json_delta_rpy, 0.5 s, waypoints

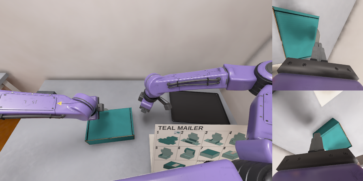R 411 -99 173, 1 17 -99, -85 53 9, 0. L 436 130 208, 45 -2 -89, 89 -7 46, 0. Base. Head -9 53. Camera 124 -11 738, 59 -9 -80, -16 -99 0

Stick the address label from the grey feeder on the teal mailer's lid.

{"right": {"position": {"x": -0.2, "y": 0.4, "z": -0.1}, "rotation": {"roll": 0.1, "pitch": 0.1, "yaw": 0.1}}, "left": {"position": {"x": -15.0, "y": -56.3, "z": -4.0}, "rotation": {"roll": -0.7, "pitch": -1.3, "yaw": 0.7}}, "base": {"forward": -0.1, "left": 0.0, "turn_left": 0.0}, "head": {"pan": 0.1, "tilt": -0.3}}
